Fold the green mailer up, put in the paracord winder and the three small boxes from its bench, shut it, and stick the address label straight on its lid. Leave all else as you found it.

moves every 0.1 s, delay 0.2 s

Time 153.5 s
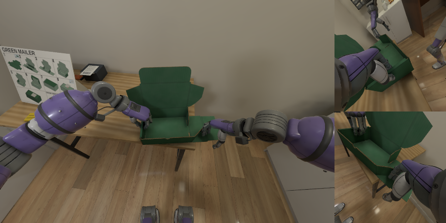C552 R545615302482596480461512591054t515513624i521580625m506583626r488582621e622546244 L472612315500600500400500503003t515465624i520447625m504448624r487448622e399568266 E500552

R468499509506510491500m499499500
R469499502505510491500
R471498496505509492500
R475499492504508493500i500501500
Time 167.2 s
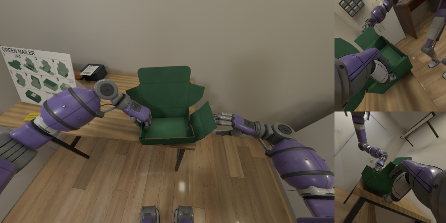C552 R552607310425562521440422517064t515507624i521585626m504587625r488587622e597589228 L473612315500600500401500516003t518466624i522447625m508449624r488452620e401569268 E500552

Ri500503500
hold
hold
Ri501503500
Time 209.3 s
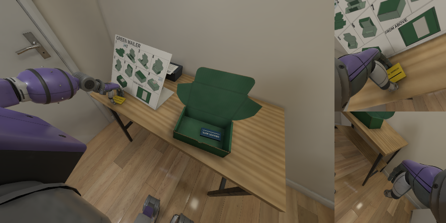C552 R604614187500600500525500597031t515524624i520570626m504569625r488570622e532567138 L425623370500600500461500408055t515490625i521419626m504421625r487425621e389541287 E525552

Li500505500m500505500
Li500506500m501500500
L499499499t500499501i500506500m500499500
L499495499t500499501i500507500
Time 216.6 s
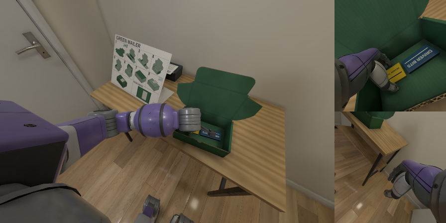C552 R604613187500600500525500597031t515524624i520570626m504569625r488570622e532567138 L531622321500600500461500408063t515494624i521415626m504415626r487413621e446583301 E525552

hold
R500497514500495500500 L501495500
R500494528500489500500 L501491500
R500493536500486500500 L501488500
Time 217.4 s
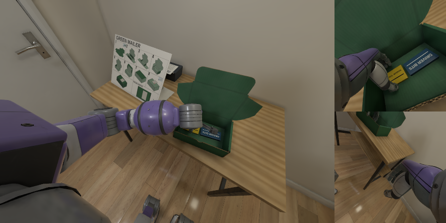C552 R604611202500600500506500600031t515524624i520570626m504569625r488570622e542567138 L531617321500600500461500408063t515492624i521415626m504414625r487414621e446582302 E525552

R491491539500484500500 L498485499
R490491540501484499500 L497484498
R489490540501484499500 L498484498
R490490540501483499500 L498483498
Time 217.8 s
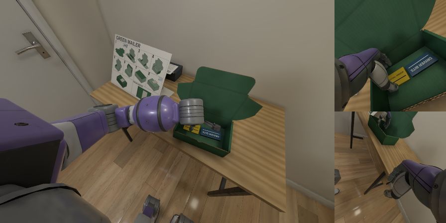C552 R601607217501600499485501599031t515524624i520570626m504569625r488570622e557568140 L531611320500600500461500408062t515492624i521415626m504415625r487414621e447580304 E525552

R491490541501483500500 L498484498
R491490542501483500500 L498484498
R491491538501485500500 L498485498
R494494524501490500500 L498490498
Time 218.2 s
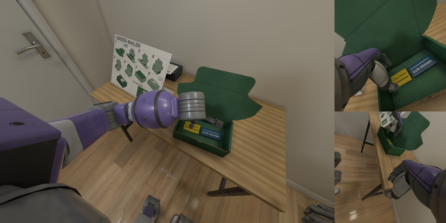C552 R597603234502600501461500592031t515524624i520570626m504569625r488570622e575568147 L530604320500600500461500408062t515492624i521415626m504415625r487414621e448578305 E525552

hold
hold
L500500500
R500500500
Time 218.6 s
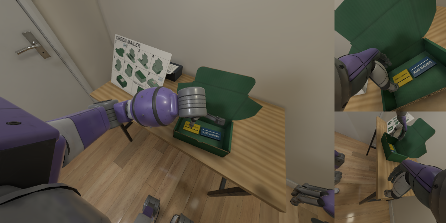C552 R595601243502600501451500587031t515524624i520570626m504569625r488570622e587565154 L529601319500600500461500408062t515492624i521415626m504415625r487414621e448577306 E525552

hold
hold
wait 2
R491493513500493499500 L490490503500506500500
R482486528501487498500 L481481506500512500500
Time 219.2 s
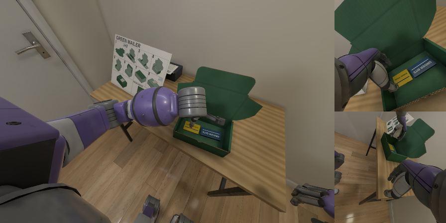C552 R595601243502600502451499587031t515524624i520570626m504569625r488570622e587566154 L529601319500600500461500408062t515492624i521415626m504415625r487414621e448577306 E525552

R478482536502484498500 L475476508500516500500e465479509
R479483536502484499500 L476478507500516500500
R481484532501485499500 L478478506500514500500
R482485530502486499500e534462535 L480480505500512500500
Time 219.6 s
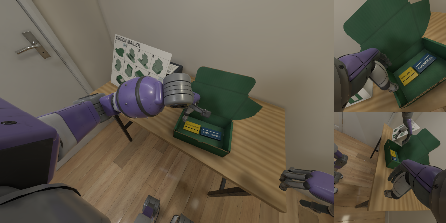C552 R588595253503600503436500577031t515524624i520570626m504569625r488570622e598561161 L522593321500600500446500416062t515492624i521415626m504415625r487414621e439572308 E525552

R484487526502489500500e526466532 L483483505499511500500
R488489522502491500500e516485528 L485486504499509500500
R491492518501492500500e506514526 L487488504500507500500
R490492518501492500500 L488488503500507500500
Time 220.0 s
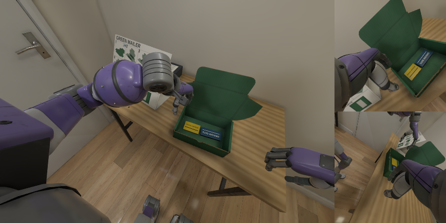C552 R581590265504600505423500564031t515524624i520570626m504569625r488570622e612546176 L514585323500600500432500427062t515492624i521415626m504415625r487414621e427565309 E525552

R489492519501492500500 L488489504500508500500
R485488525502489499500 L484484505500510500500
R481484531502486499500 L479479506500513500500
R482480526501488499500 L481478506500516500500
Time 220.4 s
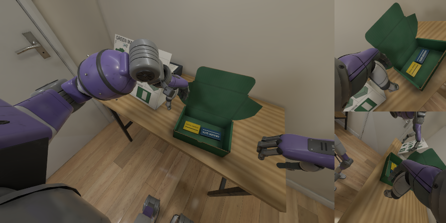C552 R577586273504600507416499554031t515524624i520570626m504569625r488570622e613554188 L509580325500600500424500435062t515492624i521415626m504415625r487414621e420560309 E525552

R486477519501491499500 L486480506501518500500
R489476513502493499500 L491481505502519500500
R489476513502493500500 L492481504502519500500
R490476513502493500500 L491481505502519500500
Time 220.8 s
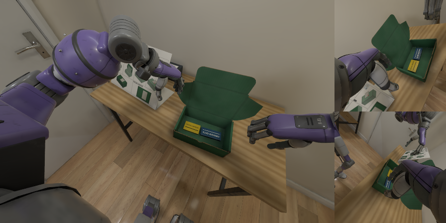C552 R570578283504599510408500540031t515524624i520570626m504569625r488570622e612562207 L502572327500600502411501454062t515492624i521415626m504415625r487414621e412553307 E525552

R490476513502493499500 L490481506502518500500
R490476512502493499500 L490481505502518500500
R489477512502493500500 L490481505502518500500
R490477513502493500500 L491482505502519500500
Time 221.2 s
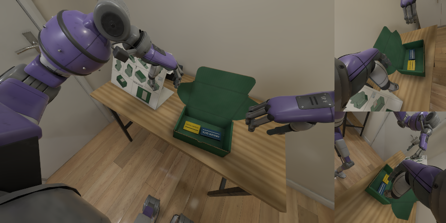C552 R566567288504599513405500530031t515524624i520570626m504569625r488570622e611560220 L498563329501600505402502480062t515492624i521415626m504415625r487414621e409548306 E525552

R490476513502493500500 L491482505502519500500
R489476513501493500500 L491482505502518500500
R489476514501493500500 L490482505503518500500
R489476514502493499500e494482525 L490482504503519500500
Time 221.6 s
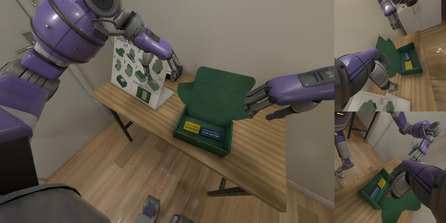C552 R561558293503599516402499520031t515524624i520570626m504569625r488570622e609556232 L494556331503600507400503507062t515492624i521415626m504415625r487414621e410546308 E525552

R489477513502493499500e497477520 L491482504502519501500
R489476512502493500500 L491482505502518501500
R489477512502493500500 L491482505502518500500
R489476513502493500500e492479520 L490481505502518500500e511489508
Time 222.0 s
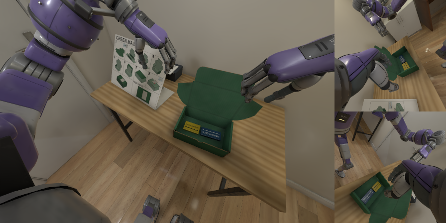C552 R557548299502598518401500510031t515524624i520570626m504569625r488570622e607549243 L490548333505599510406502534062t515492624i521415626m504415625r487414621e414544311 E525552

R490478512502493499500 L491482505502517501500e509485507
R494485508 L494489503502511501500
L498496501
L500500500500501500500
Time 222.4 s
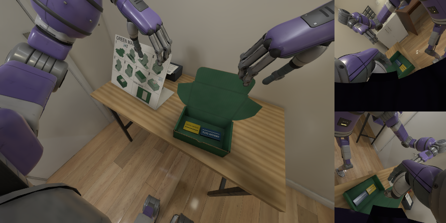C552 R552539304501598521400501500031t515524624i520570626m504569625r488570622e604541251 L487541335508599511417500556062t515492624i521415626m504415625r487414621e418540314 E525552

hold
hold
hold
Re508488492
Re515476485
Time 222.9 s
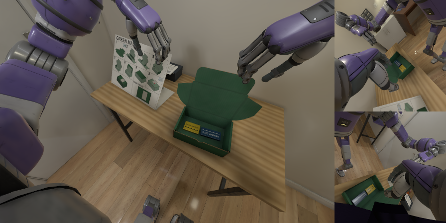C552 R552538305501598521400501500031t515524624i520570626m504569625r488570622e603540252 L486541336508599511418500558062t515492624i521415626m504415625r487414621e419539315 E525552

Re516470482
R500500500500500501500e513470482
Re510469483
R500500500e507470484
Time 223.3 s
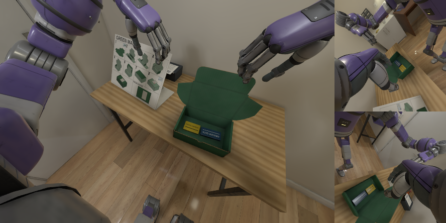C552 R552538305501598520400501500031t515524624i520570626m504569625r488570622e607532248 L486540335508599511418500557062t515492624i521415626m504415625r487414621e419539315 E525552

Re505470485
Re503470487
Re501471487 Le501502501
Re499471488
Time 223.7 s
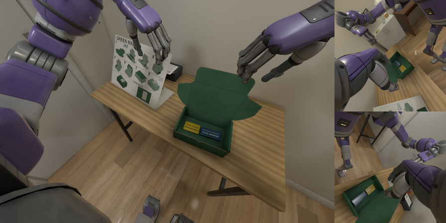C552 R552539305500598521400500500031t515524624i520570626m504569625r488570622e611520241 L486541336508599512418500558062t515492624i521415626m504415625r487414621e419539315 E525552

Re497470489
Re496472490
Re494471491
Re492471492
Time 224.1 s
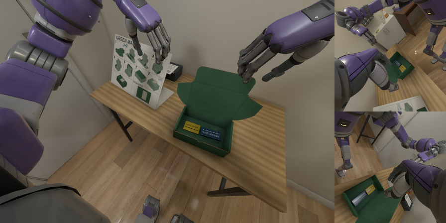C552 R552538305500598520400500500031t515524624i520570626m504569625r488570622e611507236 L486540335508599511418500557062t515492624i521415626m504415625r487414621e419539315 E525552

Re490471492
Re490476494
hold
hold
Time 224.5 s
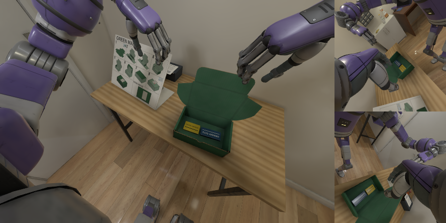C552 R552539305500598521400500500031t515524624i520570626m504569625r488570622e608496232 L486541336508599511418500557062t515492624i521415626m504415625r487414621e419539315 E525552

hold
hold
Rt500499501i501501500
Rt500492502i500510502m500493496r500495498
Rt500479502i497523501m500479478r501479485
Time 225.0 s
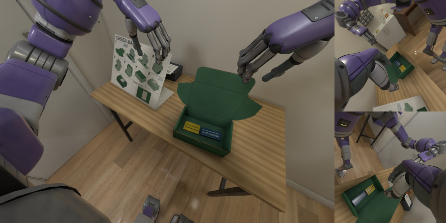C552 R552538305500598521400500500031t515524624i520570626m504569625r488570622e606492232 L486540335508599511418500557062t515492624i521415626m504415625r487414621e419539315 E525552

Rt500471499i495529498m501477463r502472467
Rt500473497i495523496m504485460r502478454
Rm502497477r501492463
Rm500499489r501499483
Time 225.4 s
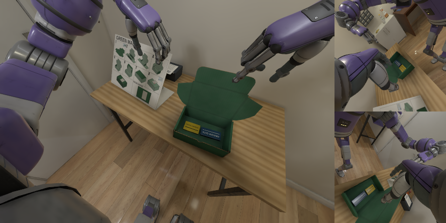C552 R552538305500598521400500500058t515499626i517598626m506546594r489543595e606492232 L486540335508599511418500557062t515492624i521415626m504415625r487414621e419539315 E525552

Rm500499495r500500494
Rr500501497
hold
hold
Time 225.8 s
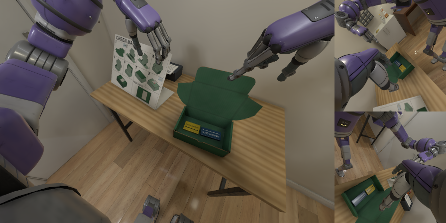C552 R552538305500598521400500500072t515488623i515605624m507544576r490540568e606492232 L486540335508599511418500557062t515492624i521415626m504415625r487414621e419539315 E525552

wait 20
B502503500
B504506499
B507510498
B510514497
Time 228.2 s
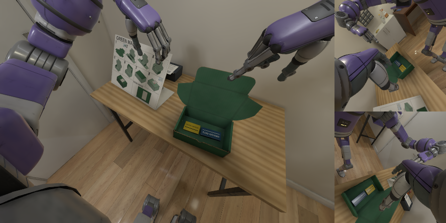C552 R552538305500598521400500500072t515488623i515605624m507543575r490541566e606492232 L486540335508599512418500557062t515492624i521415626m504415625r487414621e419539315 E525552

B512518497
B514522497
B516524496
B518527495
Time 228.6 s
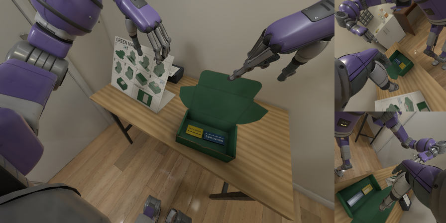C552 R552538305500598521400500500072t515488623i515605624m507543575r490541566e607492231 L486540335508599512418500557062t515492624i521415626m504415625r487414621e420539314 E525552

B520530495
B521533495
B523535494
B524536494
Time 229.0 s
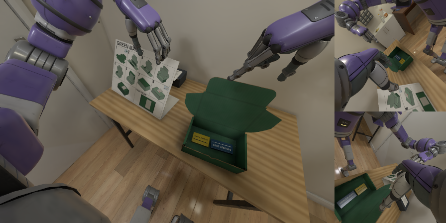C552 R552538305500598521400500500072t515488623i515605624m507543575r490541566e607492230 L486540335508599512418500557062t515492624i521415626m504415625r487414621e420539313 E525552

B526538494
B526538494
B527540493
B527540493
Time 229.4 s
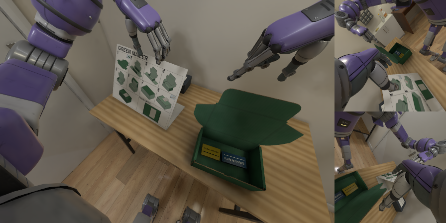C552 R552538305500598521400500500072t515488623i515605624m507543575r490541566e607492230 L486540335508599511418500557062t515492624i521415626m504415625r487414621e420539313 E525552

B527541493
B527541493
B527540493
B526538494
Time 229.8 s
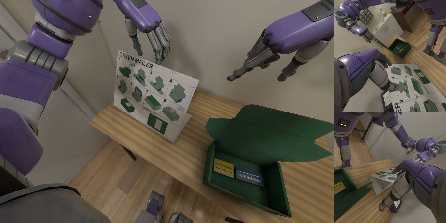C552 R552538305500598521400500500072t515488623i515605624m507543575r490541566e607492230 L486540335508599512418500557062t515492624i521415626m504415625r487414621e420539312 E525552

B525537494
B523535494
B522534494
B521532495
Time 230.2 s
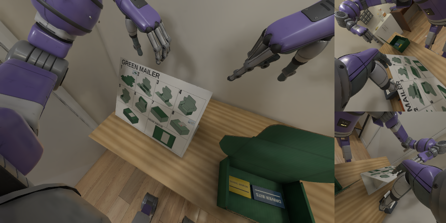C552 R552538305500598521400500500072t515488623i515605624m507543575r490541566e607492230 L486540335508599511418500557062t515492624i521415626m504415625r487414621e420539313 E525552

B519529495
B518527495
B515523496
B514520497
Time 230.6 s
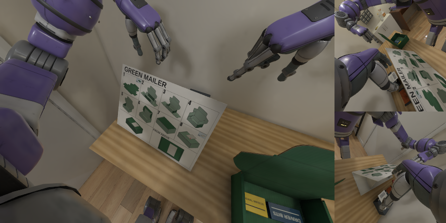C552 R552538305500598521400500500072t515488623i515605624m507543575r490541566e607492230 L486540335508599511418500557062t515492624i521415626m504415625r487414621e420539313 E525552

B511516497
B509513498
B506510498
B504506499
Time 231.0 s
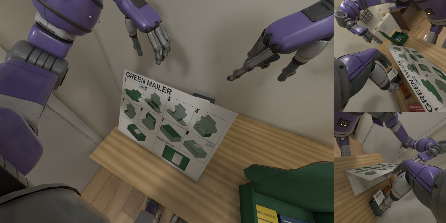C553 R552538305500598521400500500072t515488623i515605624m507543575r490541566e607492231 L486540335508599511418500557062t515492624i521415626m504415625r487414621e420539314 E525552

hold
hold
B500501500
B501502500
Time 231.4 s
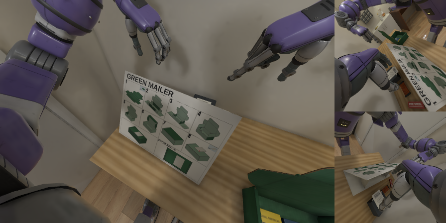C552 R552538305500598521400500500072t515488623i515605624m507543575r490541566e606492231 L486540335508599511418500557062t515492624i521415626m504415625r487414621e419539315 E525552

B502504499
B503504499
B503505499
B504505500
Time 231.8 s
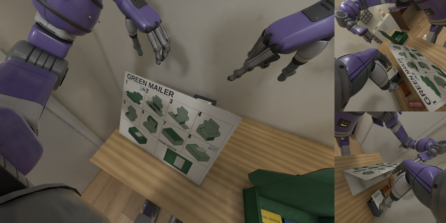C552 R552538305500598521400500500072t515488623i515605624m507543575r490541566e606492231 L486540335508599511418500557062t515492624i521415626m504415625r487414621e419539315 E525552

B504506499
B504507499
B504507499
B505507499
